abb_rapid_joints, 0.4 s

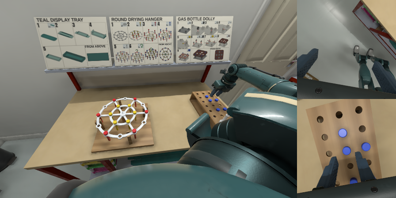R joints 111 110 -114 72 86 -72 -6, 240 -740 979, 18 -10 -98, -51 -86 0, 35. L joints -23 116 28 103 114 -86 24, 406 398 1162, 0 0 -100, 0 -100 0, 110. Torso joints 479. Base. Head -37 42. Camera 96 -51 1414, 59 -45 -67, -61 -79 0
T_ROB_R: MoveAbsJ [111.0,109.6,-113.9,72.0,86.0,-72.1,-5.6], vmax, fine, tool0;
T_ROB_R: g_MoveTo 35.5;
T_ROB_L: MoveAbsJ [-23.3,116.3,27.6,103.1,113.8,-86.4,23.9], vmax, fine, tool0;
T_ROB_L: g_MoveTo 110.0;
Set_torso [478.7];
Set_base [0.0,0.0,0.0];
Set_head [-37.4,41.7];

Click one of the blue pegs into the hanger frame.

T_ROB_R: MoveAbsJ [111.2,107.9,-119.3,69.7,88.4,-67.2,-6.1], vmax, fine, tool0;
Set_base [-0.2,-0.1,0.0];
